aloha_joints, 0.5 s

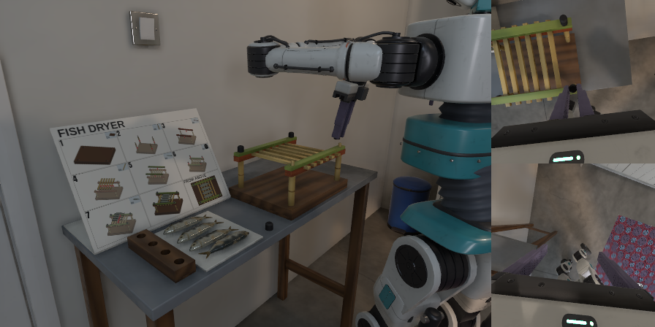R joints 101 67 -77 126 -73 105 -68, 340 -272 263, 0 0 -100, -77 -64 0, 128. L joints 92 46 -83 138 86 -101 123, 333 178 185, 18 11 -98, 52 -85 0, 19. Torso joints 380. Base. Camera -554 732 412, 92 -25 -31, -27 -96 0
[1.600, 0.801, -1.456, 2.411, 1.506, -1.762, 2.139, 0.15, 1.762, 1.161, -1.351, 2.195, -1.269, 1.839, -1.184, 1.00, 0.380, 0.000, 0.000, 0.000]

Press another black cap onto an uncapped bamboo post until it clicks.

[1.584, 0.776, -1.471, 2.436, 1.485, -1.758, 2.188, 0.00, 1.762, 1.161, -1.351, 2.195, -1.270, 1.839, -1.184, 1.00, 0.380, 0.000, 0.000, 0.000]
